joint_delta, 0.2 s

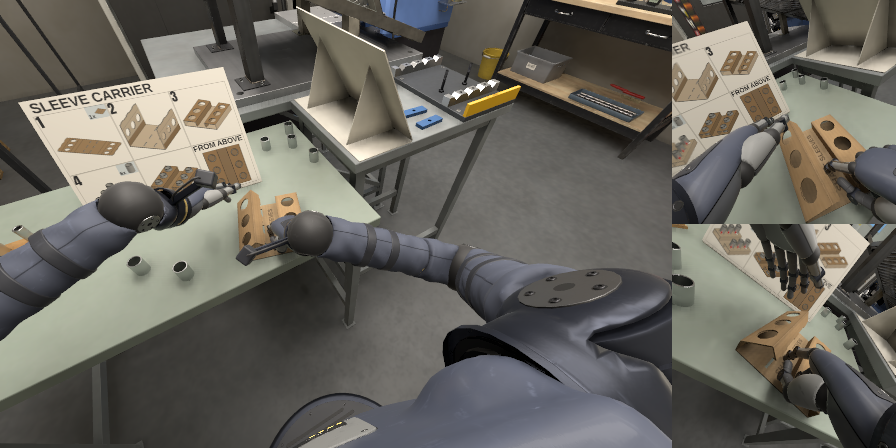R joints 30 31 -49 124 13 -92 59, 477 -100 7, 5 6 -100, 100 -3 5, 0, tips 33 78 95, 29 110 121, 6 40 64, -10 37 59, -22 37 54. L joints 69 29 -75 102 51 -61 67, 558 -18 84, -8 -36 -93, -97 23 0, 17, tips 58 -98 81, 27 -135 105, 4 -123 122, -16 -128 111, -40 -116 92. Torso joints 677. Base. Camera 114 -36 534, 56 -31 -77, -48 -88 0

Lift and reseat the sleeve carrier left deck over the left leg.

R494500499485513509497500i500498501m501500500r500500499l500500500 L501498500495503501497483t476518513i502521514m501584446r506592458l518580480 B500500500
